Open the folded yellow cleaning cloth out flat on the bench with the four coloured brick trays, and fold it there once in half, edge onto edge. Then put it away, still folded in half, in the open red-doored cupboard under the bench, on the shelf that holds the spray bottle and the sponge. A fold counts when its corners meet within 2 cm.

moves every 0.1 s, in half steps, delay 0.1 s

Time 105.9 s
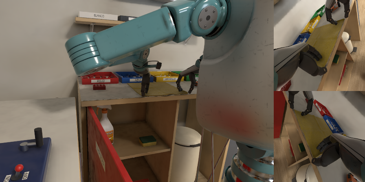C516 R567557468500600500423500563037t515521625i521572625m504573625e653508485 L513557450500600500477500403037t515479624i521427625m504427625e470509364

hold
R497504501t500506500i500496500m500495500 L502506501t500495500i500504500m500505500
R497508503 L501510503
R497508503i500495500m500495500 L500508504i500504500m500505500
R497504503t500505500i500495500m500495500 L500504504t500496500i500504500m500505500
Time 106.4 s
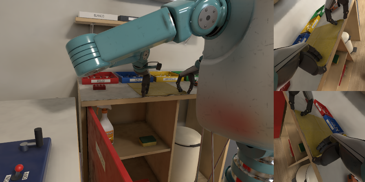C516 R567558469500600500423500563029t515526625i521569625m504569625e653508485 L514558451500600501477501403029t515475624i521431625m504431625e471510364

R497502503t500505500m500495500 L500504504t500496500i500504500m500505500
R497502503t500505500i500495500m500495500 L499504506i500504500m500505500
R497502503t500505500i500495500m500495500 L500504504t500496500i500504500m500505500
R496502505t500505500i500495500m500495500 L500504504t500496500i500504500m500504500
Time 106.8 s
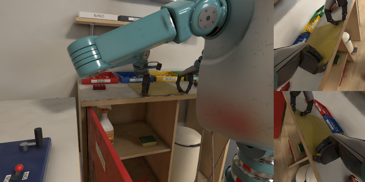C516 R566558470500600500423500563018t516531625i521564625m504564625e652508485 L514558452500600501477501403020t515471624i521436625m504437625e471511365

R496502505t500505500i500495500m500495500 L500502504t500496500i500504500m500504500
R497504503t500505500i500495500m500495500 L500502504t500496500i500504500m500504500
R497504503t500505500i500495500m500495500 L500504504t500496500i500504500m500504500
R497502503t500506500i500495500m500495500 L500504504t500496500i500504500m500504500
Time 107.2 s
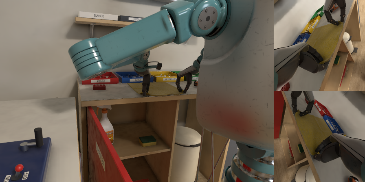C516 R565558470500600500423500563007t516536625i521558625m504558625e652508485 L514558453500600501477501403011t515467624i521440625m504441625e471512366

Rt500506500i500495500m500495500 Lt500496500i500504500m500504500
R499504502t499508499i500494500m500495500 L499504502t500496500i500504500m500504500
R499504502t500508499i500493500m500494500 Lt500495500i500504500m500504500
Rt500504498i500492498m500494499 Lt500495500i500505500m500505500
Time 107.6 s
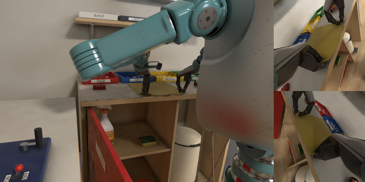C516 R564558471499600500423500563001t515538626i521555627m504554626e651508485 L514558454500600501477501403004t516464625i521444625m504445625e472513367

Rt500505498i500495499m500497499 Lt500494500i500505500m500505500
Rt501519494i499488496m501494497 Li500506500m500506500
Rt502532488i498482492m501491495 L498504499t500496498i500507498m500501499
Rt504541481i497477488m501488493 Lt500488497m500504498
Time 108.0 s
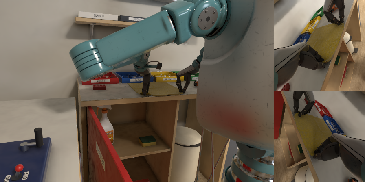C516 R564558471499600500423500563000t516537626i522551626m504551626e651508485 L514558454500600501477501403002t515464626i521447627m504448627e472513367

Lt502475491i499514494m500508496
Ri498475488 Lt504462484i498519490m501512494
Lt504460481i497522489m501512494
Lt504460481
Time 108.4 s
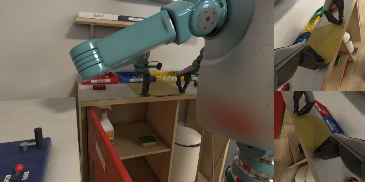C516 R564558471500600500423500563000t515539626i521552626m504551625e651508485 L514558454500600500477501403000t516463626i522449626m505450625e472513367

hold
hold
R499492506501504498500 L497492507499496502500
R495480515501510498500e489482506 L494480515499488502500
R490460528500520500500 L489460526500480500500
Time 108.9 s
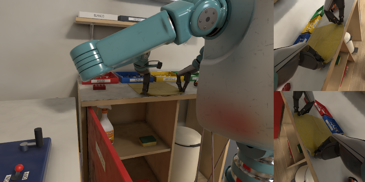C516 R564557472500600500424500565000t515540626i521552626m504551625e651508485 L514557455500600500479500402000t516462626i522449626m507450625e472514368

R488446538502528501500 L486446537503472499500
R483446549504532502500 L483446549504468500500
R480454557505534504500 L480454557506466501500
R477462562508536506500 L477462562508466501500
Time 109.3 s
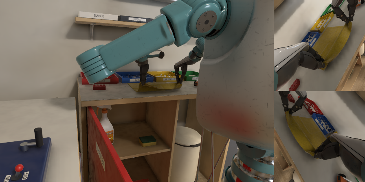C516 R561546481499600501439498579000t514540626i521552626m504551625e646503486 L511546463500600502500502400000t515462626i522449626m507449626e473517376

R478472565511534505500e470482500 L478472565510466502500
R477488568511528505500e474486500 L475488568512470503500
R476502570513524506500e477498497 L474502569515476505500
R474518569515518506500e481508494 L476520570515482505500
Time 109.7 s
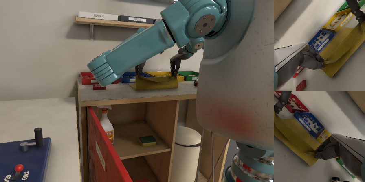C516 R556542495497600509459490591000t514540626i521552626m504551625e640499486 L506541478498600510523510403000t515462626i522449626m507449626e478521389

R475530568516512507500e484514493 L477530568515488505500
R478538560515508506500e486518492 L478536560515492506500
R482542551513506506500e489520491 L481540548513494506500
R486540537509502504500 L486540537512498503500
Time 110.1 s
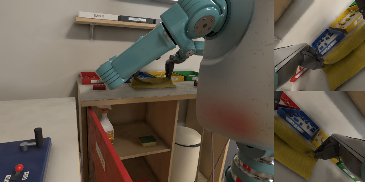C516 R551548510494598519468480593000t514540625i521551626m504551625e636502485 L501548492493598519531520407000t515462626i522449626m507449626e483526395

R490538528507500503500 L490540528507500503500
R493530521 L493530521505500502500
R496522514504500502500 L494520513
L498510505
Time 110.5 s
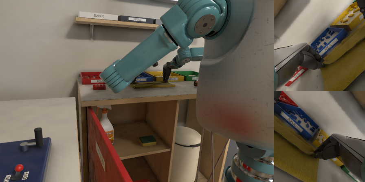C516 R549554515492597523469475592000t514540625i521551626m504551625e634505483 L499554498492597523532525408000t515462626i522449626m507449626e486529397

hold
hold
L500500500502500501500
Rt505533484i498479490m501491495 Lt504465484i497521490m498511494
Rt503517492i499491495m500500497 Lt502481492i499508496m498502497
